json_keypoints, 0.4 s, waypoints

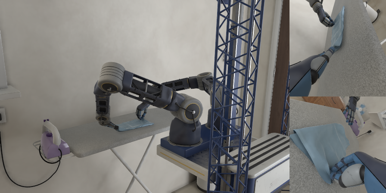R 771 -53 894, 14 5 -99, 7 100 6, 0, tips 13 38 102, 18 48 104, 3 45 104, -10 44 103. L 655 290 902, 28 10 -96, -62 78 -10, 25, tips 47 -87 62, 22 -120 82, 4 -129 85, -15 -121 82. Camera -619 1012 1498, 76 -60 -25, -62 -79 0
{"right": {"points": [754.3, -59.5, 1012.5, 770.8, -63.1, 893.3, 772.1, -43.2, 894.6], "thumb": [12.8, 38.1, 102.2], "index": [17.9, 47.8, 104.3], "middle": [3.3, 44.8, 103.8], "ring": [-10.5, 43.6, 102.6]}, "left": {"points": [621.5, 277.6, 1016.6, 641.0, 306.9, 899.7, 668.7, 272.2, 904.2], "thumb": [46.7, -87.3, 62.5], "index": [22.4, -120.2, 81.6], "middle": [3.5, -128.8, 85.2], "ring": [-14.8, -121.4, 82.3]}}

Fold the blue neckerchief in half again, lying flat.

{"right": {"points": [753.5, -71.4, 1009.8, 769.7, -75.6, 889.8, 772.0, -43.0, 893.5], "thumb": [12.5, 26.0, 104.3], "index": [17.8, 51.8, 105.3], "middle": [3.3, 52.0, 104.8], "ring": [-10.5, 51.8, 102.6]}, "left": {"points": [621.6, 277.4, 1016.5, 641.1, 306.6, 899.6, 668.7, 272.0, 904.1], "thumb": [47.0, -86.9, 62.3], "index": [22.3, -120.0, 81.8], "middle": [3.5, -128.8, 85.3], "ring": [-14.9, -121.5, 82.1]}}
